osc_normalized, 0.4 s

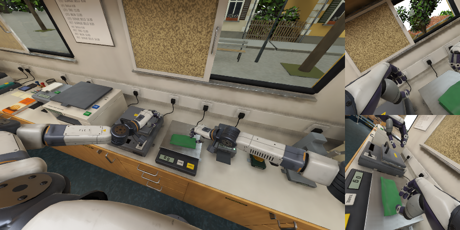R 529 19 988, 8 25 -96, 49 83 26, 25, tips 15 27 124, 21 67 125, 4 66 125, -13 67 121, -28 69 109. L 518 246 1082, 58 -26 -78, -78 12 -62, 25, tips 15 -27 125, 21 -66 125, 4 -66 125, -12 -67 122, -28 -69 109. Base. Head 18 45. Camera 127 25 1567, 67 22 -71, 31 -95 0

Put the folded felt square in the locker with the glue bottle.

[0.099, 0.009, -0.024, -0.149, -0.019, 0.409, 0.48, 0.000, 0.000, 0.000, 0.000, 0.000, 0.000, 0.000, 0.000, 0.000, 0.000, 0.000, 0.000, 0.000, 0.000, 0.000, 0.000, 0.000, 0.000, 0.000, 0.000, 0.000, 0.48, 0.000, 0.000, 0.000, 0.000, 0.000, 0.000, 0.000, 0.000, 0.000, 0.000, 0.000, 0.000, 0.000, 0.000, 0.000, 0.000, 0.000, 0.000, 0.000, 0.000]
